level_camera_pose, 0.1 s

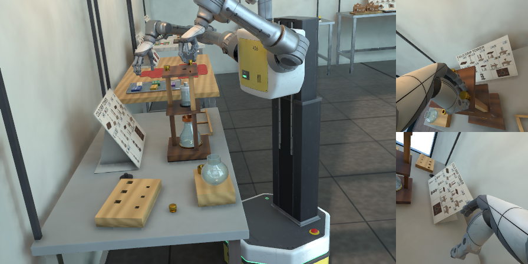R -303 411 2056, 0 100 0, -65 0 -76, 89, tips 10 -1 133, 26 104 135, 7 104 135, -11 44 71. L -62 317 1763, 0 100 0, 86 0 51, 20, tips 15 -31 135, 26 -67 136, 7 -68 135, -11 -43 71. Base. Camera 727, -3 35 94, 100 7 0
R424603764500600500435500424089t500500500i500500500m500500500r500500500 L485579691500600500586500551020t500500500i500500500m500500500r500500500 B500500500

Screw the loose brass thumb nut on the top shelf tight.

L485580691500600500590500544004t501489497i499504498m500501499r500499498
